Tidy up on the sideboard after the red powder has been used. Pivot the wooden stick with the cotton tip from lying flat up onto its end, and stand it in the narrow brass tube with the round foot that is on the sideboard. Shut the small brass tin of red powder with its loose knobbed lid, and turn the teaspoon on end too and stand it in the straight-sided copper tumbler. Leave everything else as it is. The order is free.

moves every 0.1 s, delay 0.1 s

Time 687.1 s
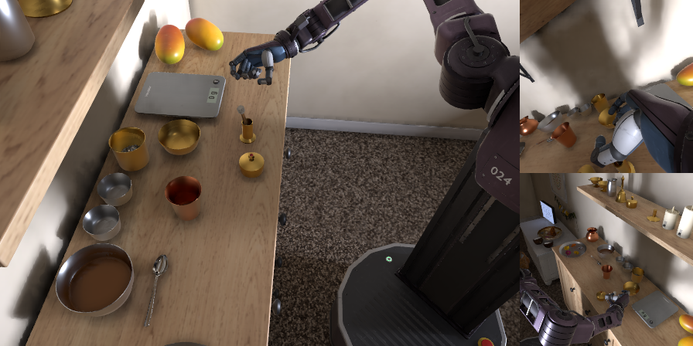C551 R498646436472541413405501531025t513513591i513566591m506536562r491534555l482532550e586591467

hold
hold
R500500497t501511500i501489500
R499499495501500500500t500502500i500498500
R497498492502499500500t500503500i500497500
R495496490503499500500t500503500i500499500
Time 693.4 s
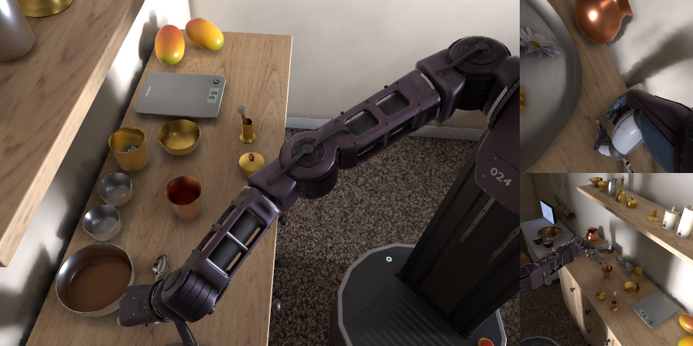C551 R455685319497595530401501488009t514524591i515555592m506536562r491534555l482532550e525625358

R502503502
R501503502
R501503502500499500500
R503501502
R504500503499500500500
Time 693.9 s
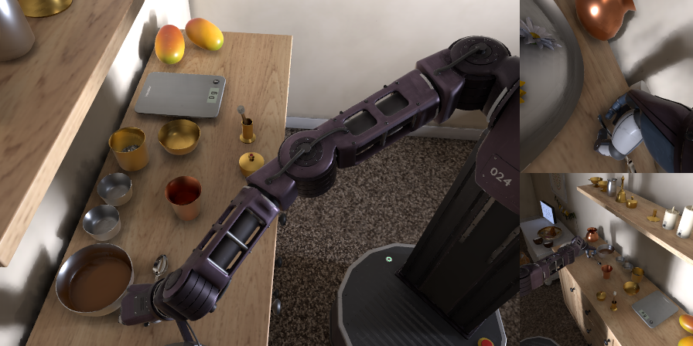C551 R455687320497595530401501488009t514524591i515555592m506536562r491534555l482532550e524625360

R505498503
R505498504499500500500
R505499503499500500500
R504499504498500500500
R504499503
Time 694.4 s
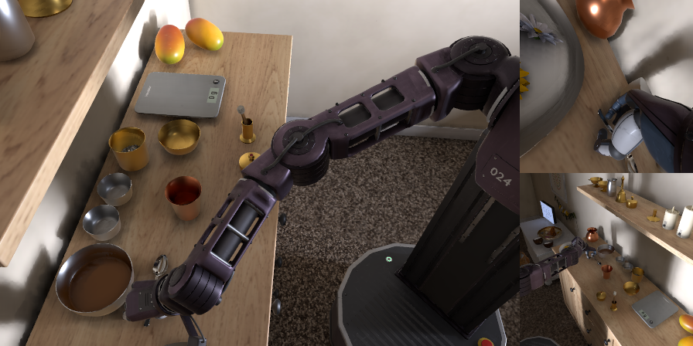C551 R457687321497596528401500488009t514524591i515555592m506536562r491534555l482532550e521625366

R504499504498500499500
R504500504498500499500
R504500505498500500500
R504499504498500500500
R503499504
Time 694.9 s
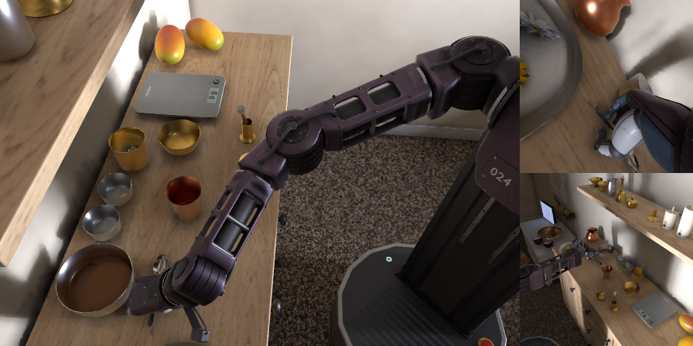C551 R458687323497597525401501488009t514524591i515555592m506536562r491534555l482532550e519624371

R502499503499500500500
R502499503499500500500
hold
hold
hold
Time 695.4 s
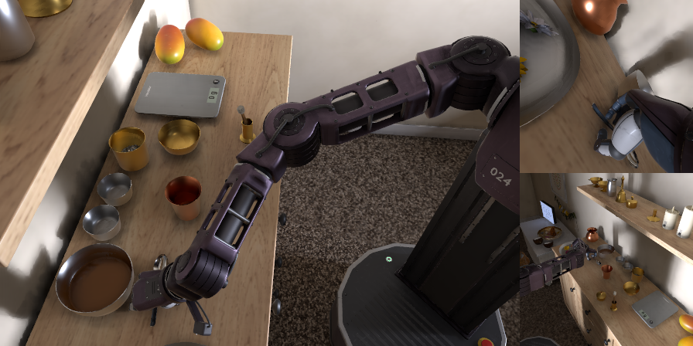C551 R458687325498597523401501488009t514524591i515555592m506536562r491534555l482532550e519624373

hold
hold
R502499501
R503498501
hold
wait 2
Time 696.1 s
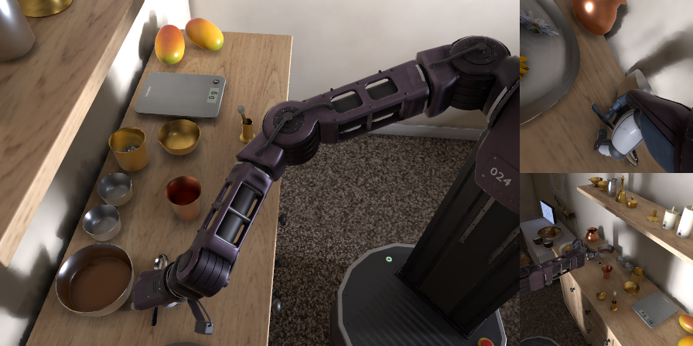C551 R459687325498597523401501488009t514524591i515555592m506536562r491534555l482532550e519624374

hold
hold
R501500502t500500499i500499499
R502501504t500503498i500497498m500500499l500500499
Rt500501500i500499500m500500501l501500500
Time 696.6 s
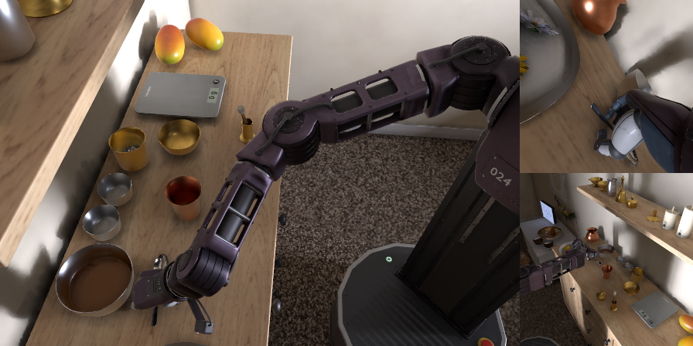C551 R459687326498597523401501488008t514524590i515554591m506536562r491534555l482532550e518624375

Rt500502499i500498499m499500500
Rt501503499i501497499m500500498r500500498l501501498
Rl500500498
Rm500500497r500500497l500500498
Rt500499501i499501501m500500502r500500502l500500502
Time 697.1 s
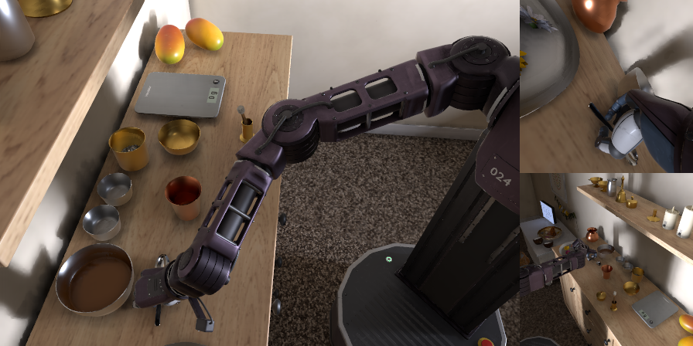C551 R459687326498597523401501488003t515528589i516550590m505536559r491534553l482533548e518624375

Ri499502502r500500502l500500502
Rt500502502i500497502
Rt500504501r500500501l500500501
Rt500505500i501495500
Rt500504500i501495500
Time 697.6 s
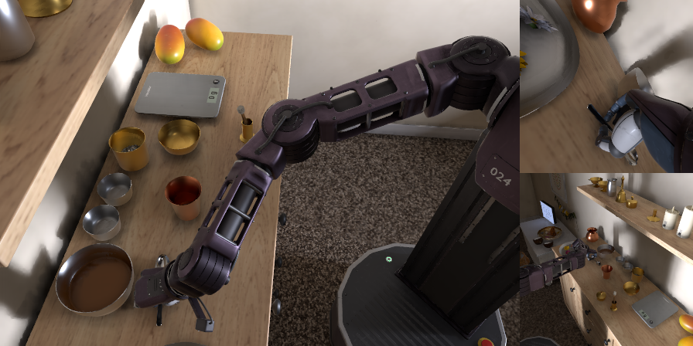C551 R459687326498597523401501488000t515530591i516548592m505536562r491534555l482533550e518624375

Rt500499499i500499499
Rt500502498i500497498m500500499r500500499l500500499
Rt500503497i500496497m500500497r500500497l501500498
Rt500504498
Rm500500497l501500498
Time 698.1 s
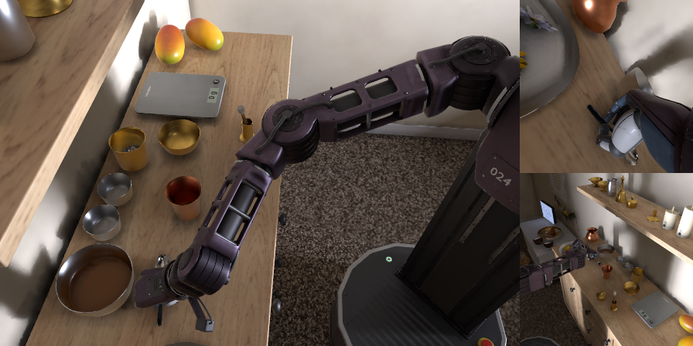C551 R459687326498597523401501488000t515531589i516546591m505536560r491534553l482533548e518624375

Rm500500497r500500498l500500498
Rr500500498
Rm500500497r500500498l500500498
hold
Rr500501498l501501498
Rm500501499
hold
R501498500499500500500
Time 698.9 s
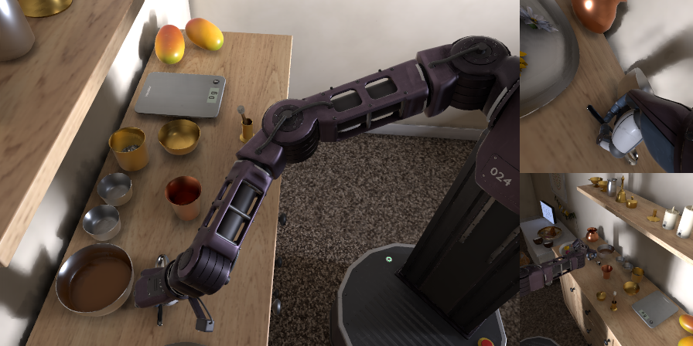C551 R459687326498597523401501488000t515531590i516546591m506537555r492534550l483534545e518624375

R501497501498500500500m500500499r500501499l500501499
R502495501496500500500
R503494500494500500500
R503493501492501499500
R503492501491501499500
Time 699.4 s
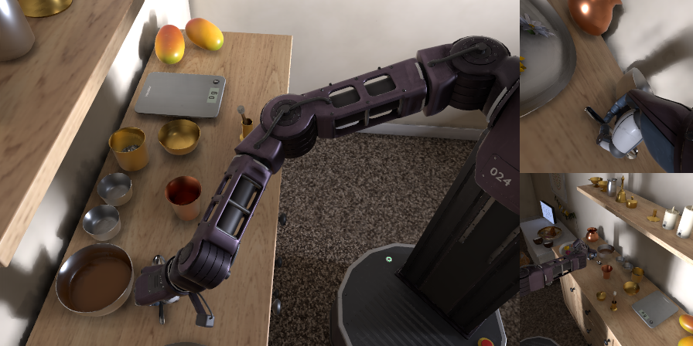C551 R460686326498599517401500488000t514531590i516546591m506537554r492535549l482535544e517623380

R503490501490501499500
R504489501490500499500
R504488501490500499500
R504488502489500499500
R504489502490501499500
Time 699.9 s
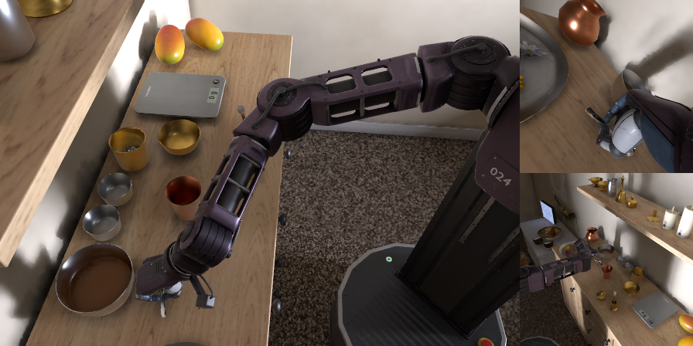C551 R461681326500600500401500489000t514531590i516545591m506537554r492535549l482535544e516621389

R503489502490501499500
R503490502492501499500
R502491502493500499500t501504499
R502493502495500500500
R501495501497500500500
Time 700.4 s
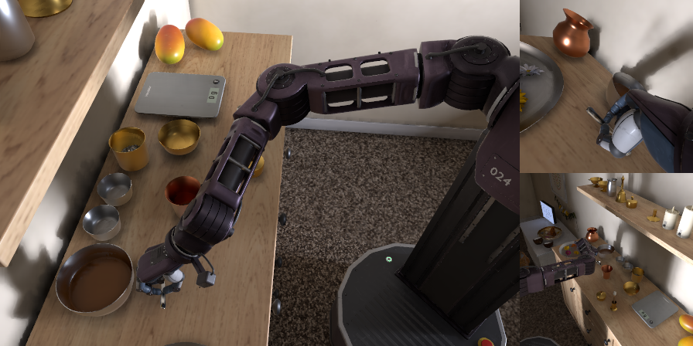C551 R462676327501599486400500490000t515531590i516545591m506537554r492535549l482535544e516620396

R501498500498500500500
hold
hold
hold
R502498500
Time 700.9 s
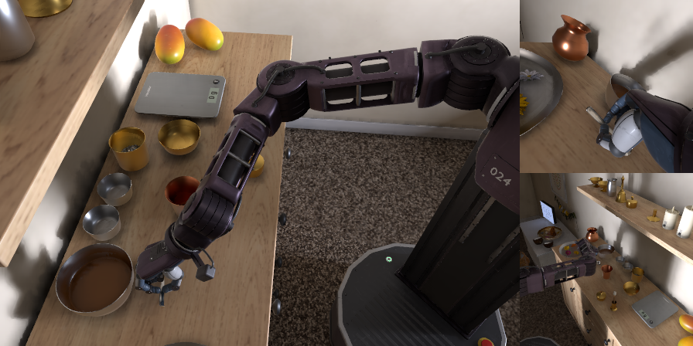C551 R462676327501599483400500490000t515531590i516545591m506537554r492535549l482535544e516620397

R502497501499501500500
R502495502497501500500
R502493502495501500500
R502490503492500500500
R503487504490500499500
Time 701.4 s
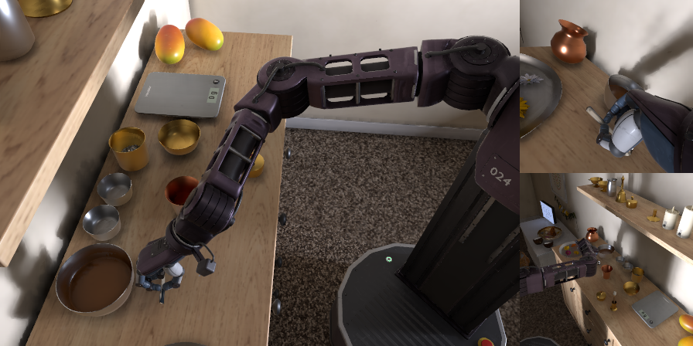C551 R462673327501597476400499491000t515531590i516545591m506537554r492535549l482535544e516620400

R503485506489501499500
R504483507488501499500
R503481508486502499500
R503481509485502499500
R503479511484502499500
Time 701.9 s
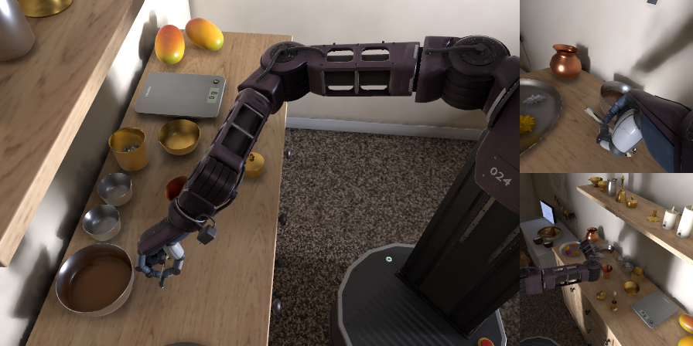C551 R463665330502590456400499494000t515531590i516545591m506537554r492535549l482535544e518619411

R504478513483501500500
R504478516483501500500
R504478519483502499500
R505478523483502499500t501504497i500498500
R506478525483502500500
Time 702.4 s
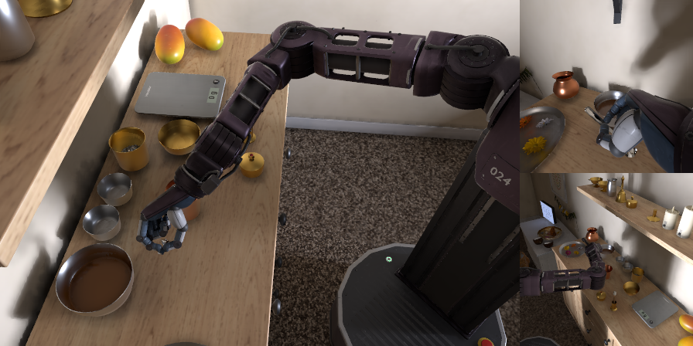C551 R464653338501573432400498497000t515531590i516546591m506537554r492535549l482535544e524616426

R506480528483501500500
R505482530484501500500
R505484532485501500500
R505486531486501500500
R504488531487501500500
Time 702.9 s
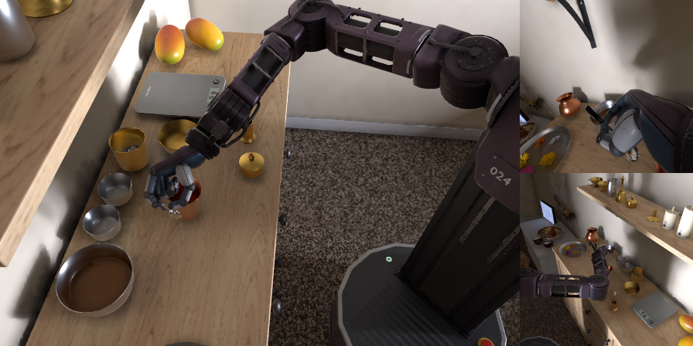C551 R466644353499553415400498500000t515532590i516546592m506537554r492535549l482535544e533611441

R504490529488501500500
R504493528490500500500
R504496526491500500500e513493513
R503499524492500500500
R503500522493500500500i500496499
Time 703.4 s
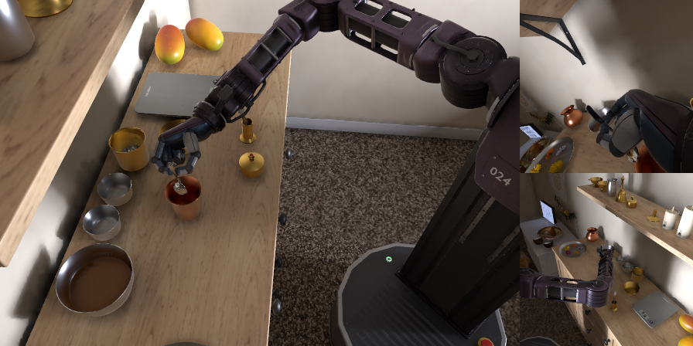C551 R468640367498537407400498501000t515532590i516546592m506537554r492535549l482535544e540607449

R503500518494499500500
R505501515496499500500
R505501512497499500500
R504500510498499500500
R503500507
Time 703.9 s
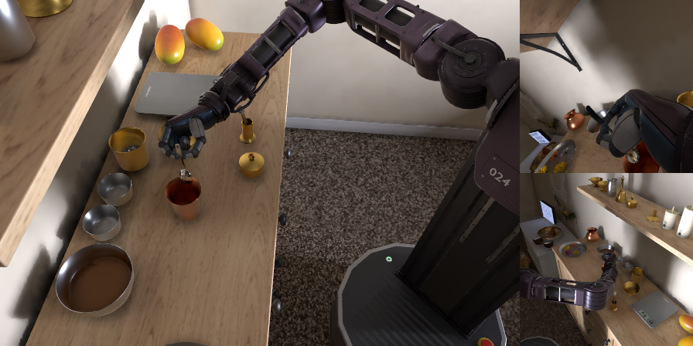C551 R469640375499530405400498500000t515531590i516545592m506537554r492535549l482535544e543604451

R502500505499499500500
R502500503
hold
hold
R502499499500499500500
